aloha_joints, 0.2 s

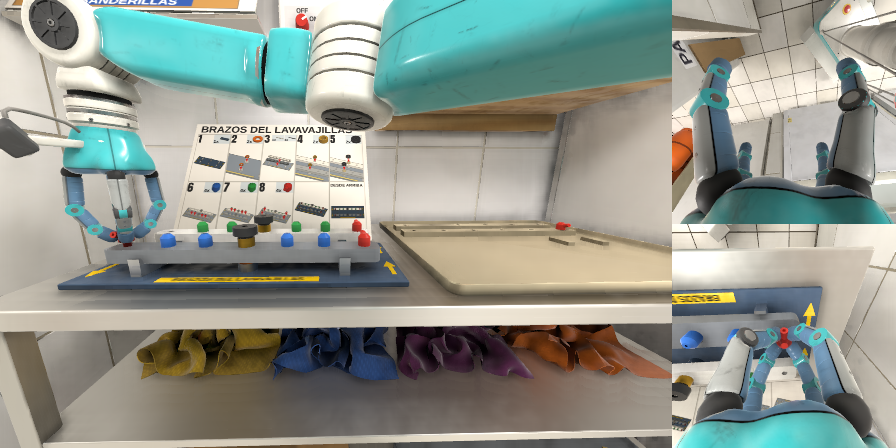R joints 96 13 -63 52 83 -95 47, 552 16 65, 7 3 -100, 98 19 7, 11, tips 0 -12 123, 12 0 123, 0 12 123, -12 0 122. L joints 82 101 -56 136 -64 92 -33, 296 341 125, -1 0 -100, 0 -100 0, 126, tips 0 73 123, 73 0 123, 0 -73 123, -73 0 123. Torso joints 369. Base. Head -34 12. Camera 155 -53 135, 81 -55 -20, -56 -83 0
[1.428, 1.755, -0.979, 2.380, -1.120, 1.610, -0.568, 1.00, 0.000, 0.073, 0.123, 0.073, 0.000, 0.123, 0.000, -0.073, 0.123, -0.073, 0.000, 0.123, 1.679, 0.227, -1.108, 0.913, 1.447, -1.655, 0.812, 0.08, 0.000, -0.012, 0.123, 0.012, 0.000, 0.123, 0.000, 0.012, 0.123, -0.012, 0.000, 0.122, 0.369, 0.000, 0.000, 0.000, -0.599, 0.203]

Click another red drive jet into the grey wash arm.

[1.428, 1.755, -0.979, 2.380, -1.120, 1.610, -0.568, 1.00, 0.000, 0.073, 0.123, 0.073, 0.000, 0.123, 0.000, -0.073, 0.123, -0.073, 0.000, 0.123, 1.673, 0.224, -1.110, 0.911, 1.443, -1.649, 0.811, 0.00, -0.001, 0.003, 0.114, -0.008, 0.002, 0.110, -0.005, -0.008, 0.111, 0.004, 0.002, 0.113, 0.369, 0.000, 0.000, 0.000, -0.598, 0.203]
